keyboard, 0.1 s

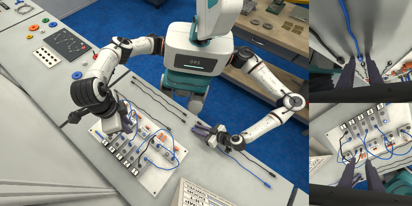R -98 552 210, 20 98 5, -25 1 97, 26. L 251 900 331, -57 65 51, -67 0 -74, 28. Base. Camera 1767, 0 87 49, 100 0 0

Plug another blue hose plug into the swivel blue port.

L> x28
